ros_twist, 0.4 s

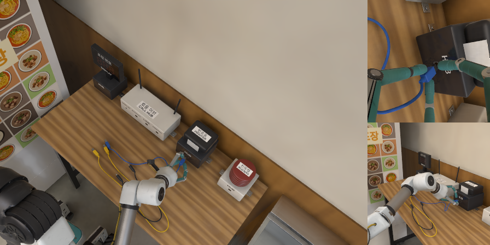R 529 -391 59, 78 0 -62, 39 -78 50, 21, tips 0 -10 201, 19 11 200, -15 10 202. Base. Camera -18 -569 1335, 48 18 -86, 49 -86 10

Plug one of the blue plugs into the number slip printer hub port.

twist: {linear: {x: 0.015, y: -0.005, z: -0.012}, angular: {x: 0.00, y: 0.00, z: 0.00}}
gripper: {position: 0.017}
thumb: {thumb_x: 0.000, thumb_y: 0.000, thumb_z: 0.000}
index: {index_x: 0.000, index_y: 0.000, index_z: 0.000}
middle: {middle_x: 0.000, middle_y: 0.000, middle_z: 0.000}
cmd_vel: {linear: {x: 0.000, y: 0.000}, angular: {z: 0.000}}
